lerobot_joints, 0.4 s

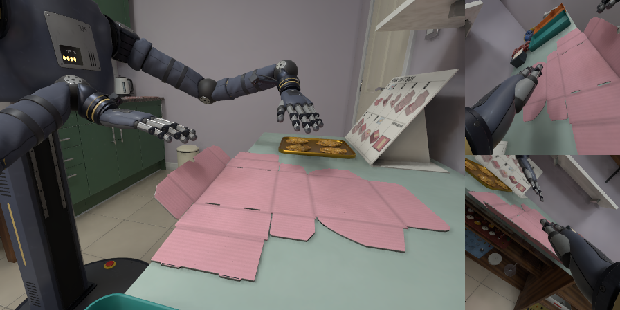R joints 24 31 -80 144 -31 -101 69, 352 -55 861, 39 4 -92, 92 8 40, 28, tips 60 102 75, 26 143 98, 4 148 107, -17 138 104, -42 118 90. L joints 56 28 -41 68 85 -74 -53, 640 137 888, 6 -15 -99, -28 95 -16, 29, tips 55 -104 74, 26 -143 97, 5 -153 102, -18 -145 98, -39 -120 89. Torso joints 656. Base. Camera 633 -507 1011, -22 94 -27, 97 23 1
{"right_j1.pos": 23.7, "right_j2.pos": 30.7, "right_j3.pos": -79.8, "right_j4.pos": 143.9, "right_j5.pos": -30.5, "right_j6.pos": -100.6, "right_j7.pos": 68.6, "right_grip.pos": 30, "right_thumb_x.pos": 59.9, "right_thumb_y.pos": 101.9, "right_thumb_z.pos": 74.9, "right_index_x.pos": 26.2, "right_index_y.pos": 142.7, "right_index_z.pos": 98.3, "right_middle_x.pos": 4.5, "right_middle_y.pos": 148.0, "right_middle_z.pos": 107.1, "right_ring_x.pos": -17.4, "right_ring_y.pos": 137.9, "right_ring_z.pos": 104.3, "right_little_x.pos": -41.8, "right_little_y.pos": 118.3, "right_little_z.pos": 89.8, "left_j1.pos": 56.0, "left_j2.pos": 27.9, "left_j3.pos": -40.6, "left_j4.pos": 67.9, "left_j5.pos": 85.4, "left_j6.pos": -74.1, "left_j7.pos": -52.7, "left_grip.pos": 31, "left_thumb_x.pos": 55.4, "left_thumb_y.pos": -103.6, "left_thumb_z.pos": 74.5, "left_index_x.pos": 26.4, "left_index_y.pos": -142.8, "left_index_z.pos": 97.3, "left_middle_x.pos": 4.6, "left_middle_y.pos": -153.2, "left_middle_z.pos": 102.0, "left_ring_x.pos": -17.5, "left_ring_y.pos": -144.6, "left_ring_z.pos": 97.7, "left_little_x.pos": -39.3, "left_little_y.pos": -119.7, "left_little_z.pos": 89.2, "t1.pos": 655.5, "forward.pos": 0.0, "left.pos": 0.0, "turn_left.pos": 0.0}

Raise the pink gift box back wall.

{"right_j1.pos": 24.0, "right_j2.pos": 31.5, "right_j3.pos": -81.3, "right_j4.pos": 142.4, "right_j5.pos": -31.6, "right_j6.pos": -99.2, "right_j7.pos": 70.4, "right_grip.pos": 28, "right_thumb_x.pos": 55.9, "right_thumb_y.pos": 103.9, "right_thumb_z.pos": 73.9, "right_index_x.pos": 26.1, "right_index_y.pos": 140.7, "right_index_z.pos": 99.3, "right_middle_x.pos": 4.4, "right_middle_y.pos": 153.4, "right_middle_z.pos": 101.8, "right_ring_x.pos": -17.2, "right_ring_y.pos": 144.4, "right_ring_z.pos": 97.6, "right_little_x.pos": -39.7, "right_little_y.pos": 121.6, "right_little_z.pos": 86.1, "left_j1.pos": 55.6, "left_j2.pos": 29.4, "left_j3.pos": -41.0, "left_j4.pos": 67.2, "left_j5.pos": 86.5, "left_j6.pos": -72.4, "left_j7.pos": -54.6, "left_grip.pos": 31, "left_thumb_x.pos": 55.8, "left_thumb_y.pos": -103.0, "left_thumb_z.pos": 75.2, "left_index_x.pos": 26.4, "left_index_y.pos": -142.5, "left_index_z.pos": 97.6, "left_middle_x.pos": 4.6, "left_middle_y.pos": -153.1, "left_middle_z.pos": 102.3, "left_ring_x.pos": -17.7, "left_ring_y.pos": -144.0, "left_ring_z.pos": 98.2, "left_little_x.pos": -39.1, "left_little_y.pos": -121.8, "left_little_z.pos": 86.5, "t1.pos": 655.9, "forward.pos": 0.0, "left.pos": 0.0, "turn_left.pos": 0.0}
